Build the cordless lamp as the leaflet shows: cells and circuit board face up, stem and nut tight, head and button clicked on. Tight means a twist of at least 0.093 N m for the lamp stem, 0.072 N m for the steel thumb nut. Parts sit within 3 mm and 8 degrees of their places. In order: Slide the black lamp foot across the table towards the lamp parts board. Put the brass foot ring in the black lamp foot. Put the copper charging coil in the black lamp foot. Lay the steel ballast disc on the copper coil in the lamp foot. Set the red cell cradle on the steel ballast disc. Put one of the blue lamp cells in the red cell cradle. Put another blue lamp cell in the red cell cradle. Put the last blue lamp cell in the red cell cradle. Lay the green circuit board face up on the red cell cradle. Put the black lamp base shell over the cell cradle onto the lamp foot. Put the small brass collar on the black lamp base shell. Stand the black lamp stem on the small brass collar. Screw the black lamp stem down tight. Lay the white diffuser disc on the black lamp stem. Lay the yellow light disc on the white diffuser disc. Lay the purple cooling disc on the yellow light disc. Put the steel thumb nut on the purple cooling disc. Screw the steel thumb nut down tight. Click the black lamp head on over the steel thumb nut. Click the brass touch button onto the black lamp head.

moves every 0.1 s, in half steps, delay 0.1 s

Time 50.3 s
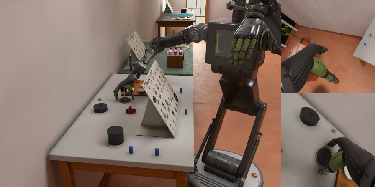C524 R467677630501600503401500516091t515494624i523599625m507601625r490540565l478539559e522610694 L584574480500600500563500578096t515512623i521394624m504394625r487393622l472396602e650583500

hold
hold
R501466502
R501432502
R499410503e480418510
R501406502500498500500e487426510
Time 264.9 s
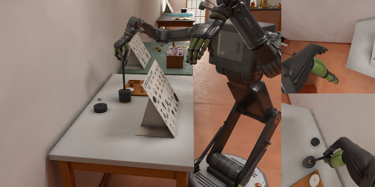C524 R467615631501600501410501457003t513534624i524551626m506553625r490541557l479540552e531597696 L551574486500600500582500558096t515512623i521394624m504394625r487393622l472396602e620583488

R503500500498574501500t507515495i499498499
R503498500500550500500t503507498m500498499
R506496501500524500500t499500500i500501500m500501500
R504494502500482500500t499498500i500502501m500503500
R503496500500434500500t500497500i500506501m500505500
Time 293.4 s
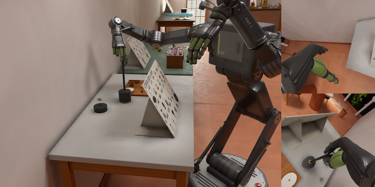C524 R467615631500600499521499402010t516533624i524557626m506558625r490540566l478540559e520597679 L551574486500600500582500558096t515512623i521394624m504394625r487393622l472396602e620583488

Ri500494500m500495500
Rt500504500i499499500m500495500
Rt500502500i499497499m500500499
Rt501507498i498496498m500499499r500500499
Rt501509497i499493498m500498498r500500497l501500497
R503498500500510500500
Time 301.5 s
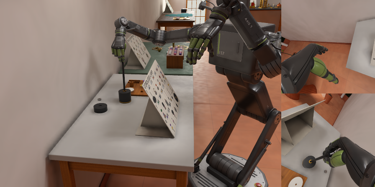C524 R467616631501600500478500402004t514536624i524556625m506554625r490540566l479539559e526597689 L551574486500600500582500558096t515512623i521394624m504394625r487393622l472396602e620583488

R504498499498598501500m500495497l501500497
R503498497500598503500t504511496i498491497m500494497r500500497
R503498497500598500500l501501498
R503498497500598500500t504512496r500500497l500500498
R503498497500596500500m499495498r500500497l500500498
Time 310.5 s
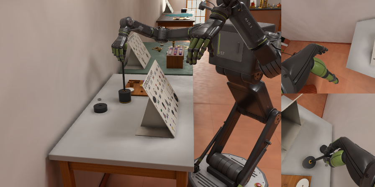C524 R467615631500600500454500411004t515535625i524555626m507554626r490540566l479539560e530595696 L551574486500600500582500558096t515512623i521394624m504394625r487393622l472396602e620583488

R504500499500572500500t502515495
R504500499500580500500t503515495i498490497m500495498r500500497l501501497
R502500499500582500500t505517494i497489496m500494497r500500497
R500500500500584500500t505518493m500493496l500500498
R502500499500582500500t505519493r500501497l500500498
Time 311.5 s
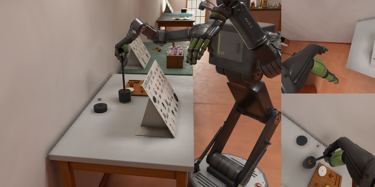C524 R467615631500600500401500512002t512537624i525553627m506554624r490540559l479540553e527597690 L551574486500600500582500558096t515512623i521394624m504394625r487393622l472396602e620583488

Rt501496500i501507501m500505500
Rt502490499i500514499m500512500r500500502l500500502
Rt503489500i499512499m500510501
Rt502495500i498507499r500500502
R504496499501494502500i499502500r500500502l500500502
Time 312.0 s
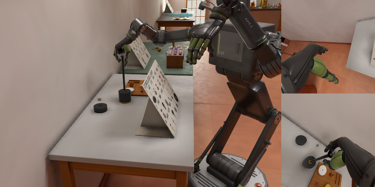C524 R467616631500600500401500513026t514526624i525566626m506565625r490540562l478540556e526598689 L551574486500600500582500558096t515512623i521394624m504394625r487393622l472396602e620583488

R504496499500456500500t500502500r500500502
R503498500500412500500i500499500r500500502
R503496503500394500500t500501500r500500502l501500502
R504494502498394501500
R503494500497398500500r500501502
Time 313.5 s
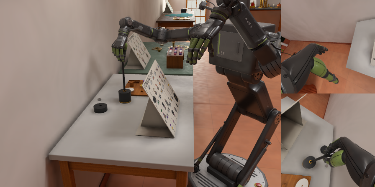C524 R467615631501600499461500408005t515535625i525555626m506555626r490541566l478539560e529596695 L551574486500600500582500558096t515512623i521394624m504394625r487393622l472396602e620583488

R503498500501526502500t501507498i498494499m500498499r500500499
R503498500500548500500t501514496i498491498m500497497r500500497l501500497
R503500500500566500500t501515495i498491497m500497497
R503500500500576500500t502515495m500496497r500500497
R503500500500582500500t503515494i498491496m500495497r500500497l501501497
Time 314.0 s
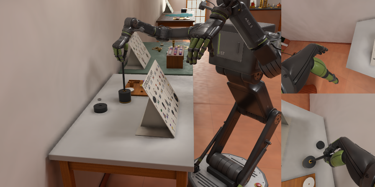C524 R467616631500600500429500430002t513537624i524554626m506554625r490540564l479539557e532594699 L551574486500600500582500558096t515512623i521394624m504394625r487393622l472396602e620583488

R502500499500584500500t505517494i497491496m499493496
R502500499500584500500i497490496r500500497
R502498499501578502500t505517494r500500497l500500498e473516460
R502498499501564502500l500500498
R504498499500548500500t503510497i498494498m500497499r500500499l500500499
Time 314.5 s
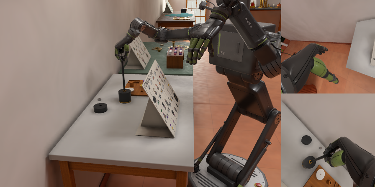C524 R467616631499600500400499501000t513538624i525554626m505552623r491540559l479540553e528596693 L551574486500600500582500558096t515512623i521394624m504394625r487393622l472396602e620583488

R504498499500526500500t501501499i499499499m501500500r500500501l500500501
R503496500502510499500t500498500i500502500m500503500
Rt501496500i500504500m500505500
Rt501493500i501509500m500510501r500500502l501500502
R503498500500500500500t502490500i499511500m500511501r500500503l500500502
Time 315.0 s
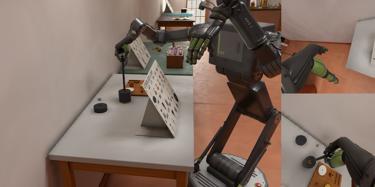C524 R467615631500600500401500513008t512534624i525557626m505556624r491540560l479540554e526597690 L551574486500600500582500558096t515512623i521394624m504394625r487393622l472396602e620583488

Rt502492500i499508500r499501503
Rt501497501r499500503l500500502
R504496499500478500500m501502501
R503498497500434500500r500500502l500500502
R504498499500400500500t501501500r500500502l500500502
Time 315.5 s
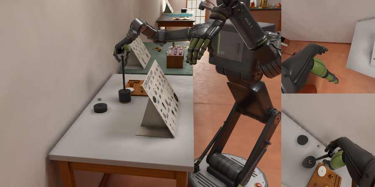C524 R467616631500600500400500501025t514526625i524566626m506566625r490540564l479540557e527597691 L551574486500600500582500558096t515512623i521394624m504394625r487393622l472396602e620583488

R504496502498392501500
R501494502498396501500
R500494500497398500500
R500496497497400500500t500505500i500496500m500496500
R502496499497430503500t500506500i500494500m500494500
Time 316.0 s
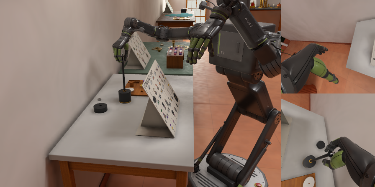C524 R467615631501600500442501419024t515527625i524566626m507566626r490540566l478540559e532594698 L551574486500600500582500558096t515512623i521394624m504394625r487393622l472396602e620583488

Rt500506500
R506496501500494500500t500505500i500494500m500494500
R506496501t500505500i500494500m500494500
Rt500505500i500494500m500494500
Rt500506500i500494500m500494500
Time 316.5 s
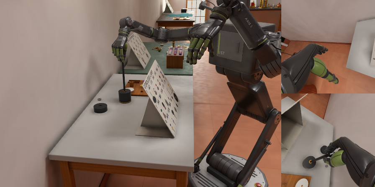C524 R467615631500600499461499408007t515535625i524557626m507557626r490540566l478540559e530596695 L551574486500600500582500558096t515512623i521394624m504394625r487393622l472396602e620583488

Rt500504499i499497499m500498499
Rt501511496i499495498m499496497r500500498l501500499
Rt502518492i498493496m499493495r500500497l501500497
R503498500501502502500t502520492i498491496m499492496
R502498499501518502500i497490496m500492497r500500497
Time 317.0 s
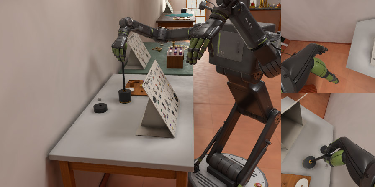C524 R467616631500600499461500408002t516538624i524556625m506554625r490540564l479540557e530596695 L551574486500600500582500558096t515512623i521394624m504394625r487393622l472396602e620583488

R503498497500538500500r500500497l500500498
R504498499500558500500l500500498
R503500500500572500500r500500497l500501498
R503500500500580500500
R502500499500582500500i498490496m499492496r500501497l500501498
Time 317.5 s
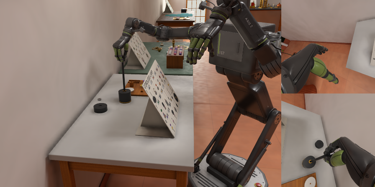C524 R467616631500600500424500436002t514538624i523555625m507554625r490540560l479540554e533593699 L551574486500600500582500558096t515512623i521394624m504394625r487393622l472396602e620583488

R502498499500582500500
R502498499500582500500e475512466
R502498499500572500500t506518493r500501498l500501498
R503498500500560500500t506516494i498493497m500492496
R503498500502538499500t503507498i499497499m500496498r500500499l500500499
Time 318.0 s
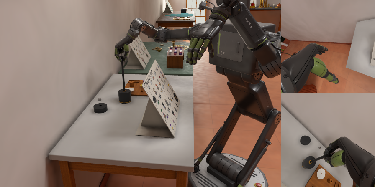C524 R467616631499600499400499500001t512538624i524554625m506555625r490541557l478542552e529595694 L551574486500600500582500558096t515512623i521394624m504394625r487393622l472396602e620583488

R504496502502518499500t500499500i500501500m500501500r500499501l500499501
Rt500497500i500502500m500502500
Rt500495500i500504500m500504500r500500501
Rt502489500i500511499m500511499r500500502l501499502
Rt502491500i499511499m500511499r500501504l501498503
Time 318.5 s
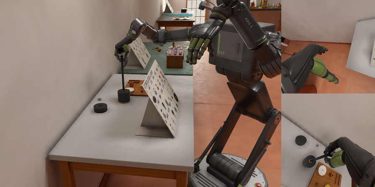C524 R467615631500600500401500513010t512535624i524559625m506559626r490541558l478541552e526597690 L551574486500600500582500558096t515512623i521394624m504394625r487393622l472396602e620583488

Rt502495500i499510499r500500504l501499505
R502496499500494500500i499503500m500501500
R497496497500462500500t501500501i500499501r500500502l500500503
R495494497500426500500r500500502
R497494500500408500500l500500502
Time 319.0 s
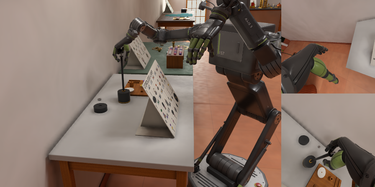C524 R466615630500600500400500494025t514527624i524568625m506567625r490541563l479539558e527596692 L551574486500600500582500558096t515512623i521394624m504394625r487393622l472396602e620583488

R501496502498406501500i500499500r500500502
R501498502498406501500r500500502
R501496502498412501500t501506500i500495500m500496501r500499502
R502496499498442501500
Rt500506500i500495500m500495500
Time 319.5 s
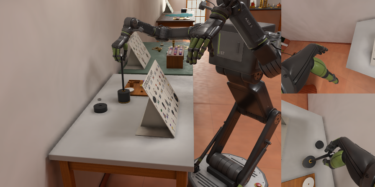C524 R466615631500600500436500423020t515530625i524564625m506565626r490540566l479539559e531593698 L551574486500600500582500558096t515512623i521394624m504394625r487393622l472396602e620583488

Rt500506500i500495500m500494500
Rt500506500i500495500m500494500
Rt500501500i500495500m500495500
Rt500500499i500494500m500494500
Ri500494500m500494500
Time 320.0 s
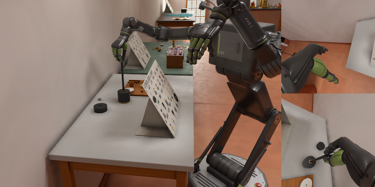C524 R466615631500600500439500421007t515535625i524557626m506557626r490540566l479539559e531594698 L551574486500600500582500558096t515512623i521394624m504394625r487393622l472396602e620583488

R503498497500502500500t500503499i500499499m500499499
R504498499500516500500t501512497i499497498m500498497r500500499l500500499
R504500502500532500500t502520494i498495497m499495496r500500497l500500497
R503500500500550500500t503523492i498492497m499491496l501500497
R504500499500560500500t503520492i498490496m499491496r500500497
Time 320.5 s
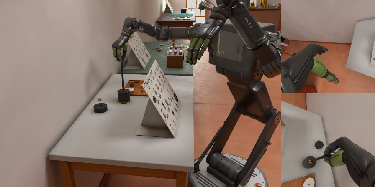C524 R466615631500600500427500432002t514538624i524555625m506555625r490540564l478539557e532593698 L551574486500600500582500558096t515512623i521394624m504394625r487393622l472396602e620583488

R503500497500566500500r500500497l501501498
R500500497500566500500l501501498
R502500499500566500500i497491497r500500497l500500498
R503500500500564500500r500500497l500500498
R504500499502556499500
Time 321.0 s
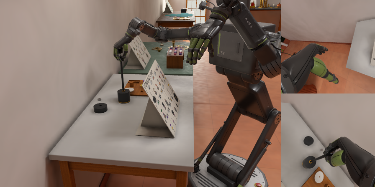C524 R466615631500600499401499485000t511541623i525554625m505554625r491540560l479540554e530595696 L551574486500600500582500558096t515512623i521394624m504394625r487393622l472396602e620583488

R503498497502544499500t506516494i497492497l500500498
R503496500502526499500t506509496i498497498m500496497r500500501l500500501
R503494503502512499500t505496500i499506499m501505499r500500502l500499504
Rt505487501i500511500m501510500r500500505l500499504
R504494502500502500500t503486502i500511501m501510501
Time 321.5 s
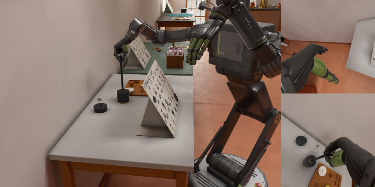C524 R466615630500600500401500513004t514540623i524557625m505559625r491540560l479539555e526597689 L551574486500600500582500558096t515512623i521394624m504394625r487393622l472396602e620583488

Rt501488502i500509501m501508501l500500502
Rt500496500i499504500m500503500r500500502
Rt500495500i499504500m500504500l500500502
R503494497t500492500i500508500m500508500r499500502
R503486497i500507500l500500502
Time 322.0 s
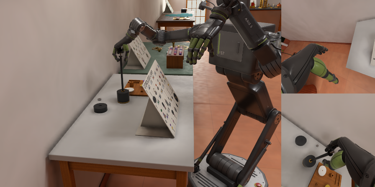C524 R466615631500600500401500513029t515525624i523569625m506569625r491540565l478539558e526597689 L551574486500600500582500558096t515512623i521394624m504394625r487393622l472396602e620583488

R503464497
R503444497r500501501
R502438506501504502500
R501450520501512502500t500495500i500505500m500505500e491482489
R499498537500522500500t500483500i500516500m500517500e506490513
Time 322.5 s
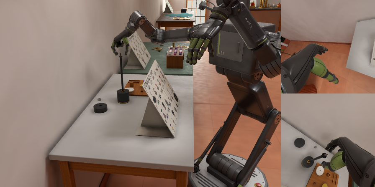C524 R466604631500600500401500516042t515519624i524575625m506575625r490540566l478539560e523595685 L551574486500600500582500558096t515512623i521394624m504394625r487393622l472396602e620583488

R498548551500532500500t500480500i500520500m500520500
R500576557500536500500
R503580557500536500500
R508584551500524500500i500501500
R512592547
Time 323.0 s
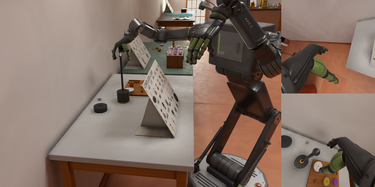C524 R465619645500600500410500543083t515498625i524596626m506596625r490540566l478539560e528595693 L551574486500600500582500558096t515512623i521394624m504394625r487393622l472396602e620583488

R517594543501502502500
R520596543
R523598541500502500500
R522600539
R519600536500504500500
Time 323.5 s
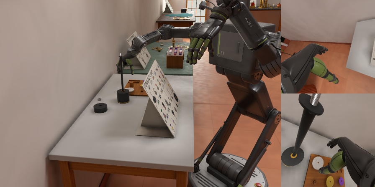C524 R469646656500600500411500546083t515498624i524596626m506596625r490540566l478539560e538592705 L551574486500600500582500558096t515512623i521394624m504394625r487393622l472396602e620583488

R516596529500508500500
R510582518500512500500
R506564508500512500500
R504534502501508502500
R503510500
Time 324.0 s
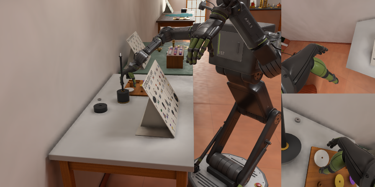C524 R472668662501600500415500553083t515498624i524596626m506596625r490540566l478539560e539595706 L551574486500600500582500558096t515512623i521394624m504394625r487393622l472396602e620583488

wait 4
R502496499
hold
R502496499
R502496499
hold
hold
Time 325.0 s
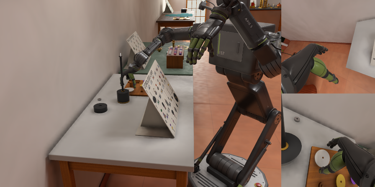C524 R471669662500600501415499553083t515498624i524596626m506596625r490540566l478539560e539596705 L551574486500600500582500558096t515512623i521394624m504394625r487393622l472396602e620583488

R506516498
R506532495
R505534496
R502522499
R502510499
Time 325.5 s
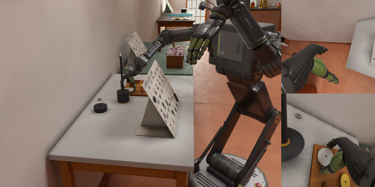C524 R472675661500600501415500553083t515498624i524596626m506596625r490540566l478539560e539600704 L551574486500600500582500558096t515512623i521394624m504394625r487393622l472396602e620583488

hold
hold
Rt500505500i500495500m500495500
Ri500491500
Ri500496500m500495500
Rt500504500i500496500m500495500
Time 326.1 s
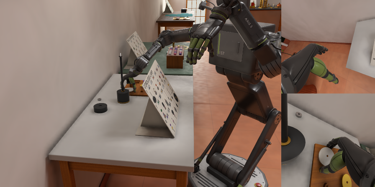C524 R472676661500600501415499553075t515502625i524591626m506592625r490540566l478539560e539601704 L551574486500600500582500558096t515512623i521394624m504394625r487393622l472396602e620583488

Rt500504500m500495500
Rt500501500i500501500m500499500
Rt500505500i500498500m500498500r500500498l501500498
Rt500502500i500499500r500500499l501500500
Rt500503500m500497500l501500499
Rt500499500i500501500m500499500r500500501l500500501
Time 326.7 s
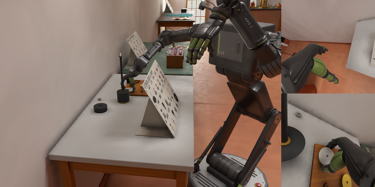C524 R472676661500600501415499553064t515508625i524587626m506587625r490540565l479539559e539601704 L551574486500600500582500558096t515512623i521394624m504394625r487393622l472396602e620583488

Rt500504500i500496500m500495500
Rm500495500
R503496500m500499500
R503492500t500502500i500501500m500499500
R503486500t500506500i500498500m500497499r500500498l500500498
R502480499t500507500m500495499r500500497l501500497
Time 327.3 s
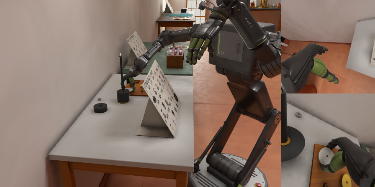C524 R472675661500600501415499553062t515508625i524585626m506585626r490540566l479539560e539600704 L551574486500600500582500558096t515512623i521394624m504394625r487393622l472396602e620583488

R503480497i500497500
R503486497t500507500r500500497l501501497
Rr500500497
Rl500500498
Rr500500497l500500498
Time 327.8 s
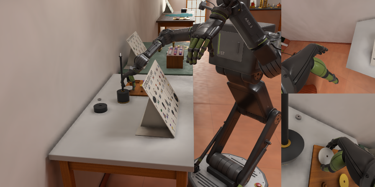C524 R472672661500600501415499553061t515509625i524585626m506584625r490540562l479540556e539599705 L551574486500600500582500558096t515512623i521394624m504394625r487393622l472396602e620583488

R502492499t500509500i500496500m500495500l500500498
R500468497500496500500t500515499i499493500m500492499r500501498l500501498
R499440496500490500500t501518498i499492499m500491498r500501498l500501498
R499416493500484500500m500490498
R498402491499480498500t501518498r500501498l500501498
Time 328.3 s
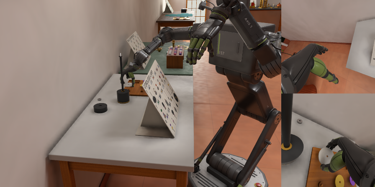C524 R471664660500600501413500549059t515510625i523584625m506584625r490541558l478541552e539596706 L551574486500600500582500558096t515512623i521394624m504394625r487393622l472396602e620583488

R497392487497478500500i500492500
R499390486498478501500
R498390488500478500500r499501499
R498390491500480500500
R498390491500480500500
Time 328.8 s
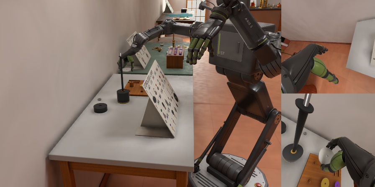C524 R470636657500600500405500531059t515510625i524584626m507584625r490542556l478542551e542584710 L551574486500600500582500558096t515512623i521394624m504394625r487393622l472396602e620583488

R498392488500478500500
R497390490500478500500
R494392487499480498500
R493402475499478498500e457534463
R487418459500476500500
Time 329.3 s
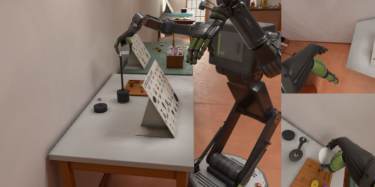C524 R468608654500600499401500512059t515510625i524584626m507584625r490542556l478542551e540585708 L551574486500600500582500558096t515512623i521394624m504394625r487393622l472396602e620583488

R474450433501478502500
R465484413500480500500
R467496416500482500500
R478496438500486503500
R492496468
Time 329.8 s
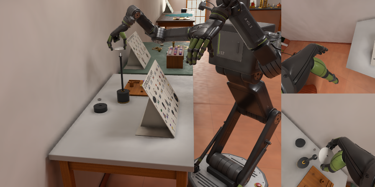C524 R460599634501600499400501491059t515510625i524584626m507584625r490542556l478542551e524594686 L551575486500600500582500558096t515512623i521394624m504394625r487393622l472396602e620583488

R501496492
R503496500500500500500
hold
hold
hold
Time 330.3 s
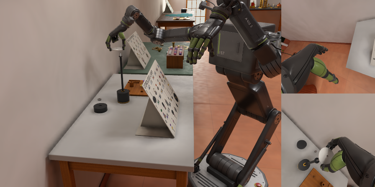C524 R459599633500600499400500491059t515510625i524584626m507584625r490542556l478542551e523594685 L551574486500600500582500558096t515512623i521394624m504394625r487393622l472396602e620583488

hold
R515502493
R524506488
R528506487501500502500
R524506488
